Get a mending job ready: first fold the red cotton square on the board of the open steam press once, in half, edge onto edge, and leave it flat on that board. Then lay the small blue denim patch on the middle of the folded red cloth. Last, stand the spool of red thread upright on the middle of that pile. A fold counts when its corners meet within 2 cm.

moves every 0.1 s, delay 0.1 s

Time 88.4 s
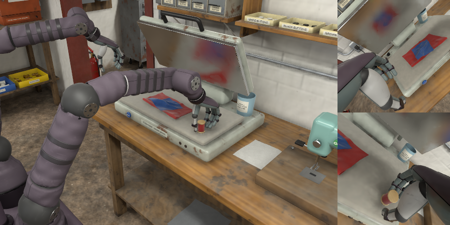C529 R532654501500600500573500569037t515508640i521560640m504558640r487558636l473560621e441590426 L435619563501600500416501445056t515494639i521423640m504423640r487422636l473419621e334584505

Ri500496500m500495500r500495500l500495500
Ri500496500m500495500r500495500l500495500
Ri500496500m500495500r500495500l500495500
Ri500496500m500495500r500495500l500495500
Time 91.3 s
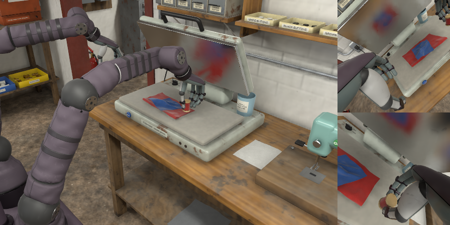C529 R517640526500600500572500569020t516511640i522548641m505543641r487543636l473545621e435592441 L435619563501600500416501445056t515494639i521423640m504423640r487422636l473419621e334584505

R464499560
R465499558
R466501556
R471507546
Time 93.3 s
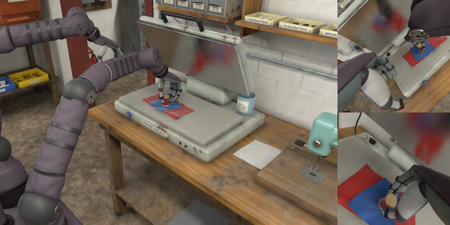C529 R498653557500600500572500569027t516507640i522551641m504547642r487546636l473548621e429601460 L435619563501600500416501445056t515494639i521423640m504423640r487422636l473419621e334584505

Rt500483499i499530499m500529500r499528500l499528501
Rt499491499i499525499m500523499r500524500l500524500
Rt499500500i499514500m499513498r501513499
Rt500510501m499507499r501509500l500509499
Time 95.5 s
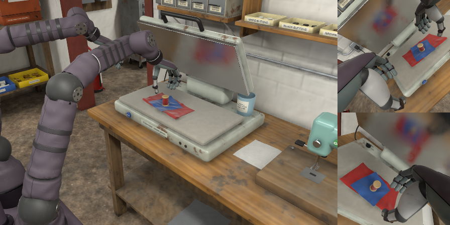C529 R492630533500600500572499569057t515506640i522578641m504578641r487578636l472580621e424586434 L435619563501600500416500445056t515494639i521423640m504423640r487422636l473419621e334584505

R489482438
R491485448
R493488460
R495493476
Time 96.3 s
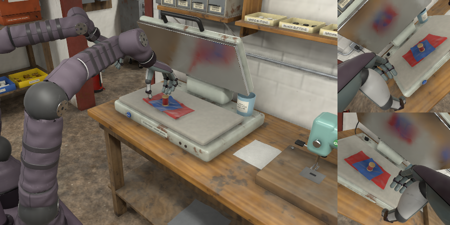C529 R488623510500600500572500569057t515506640i522578641m504578641r487578636l472580621e425583411 L435619563501600500416501445056t515494639i521423640m504423640r487422636l473419621e334584505

hold
hold
hold
hold
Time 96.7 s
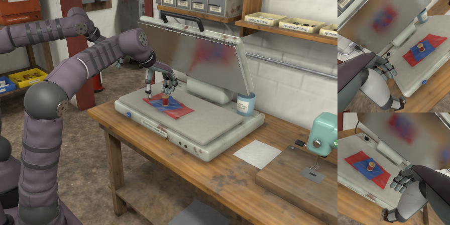C529 R488623510500600500572500569057t515506640i522578641m504578641r487578636l472580621e425583411 L435619563501600500416501445056t515494639i521423640m504423640r487422636l473419621e334584505

hold
hold
hold
hold
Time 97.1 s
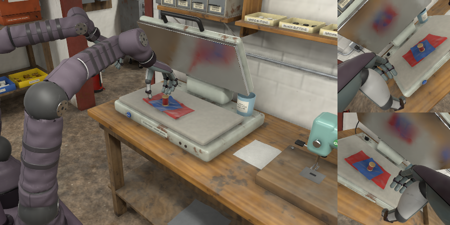C529 R488623510500600500572500569057t515506640i522578641m504578641r487578636l472580621e425583411 L435619563501600500416501445056t515494639i521423640m504423640r487422636l473419621e334584505

done
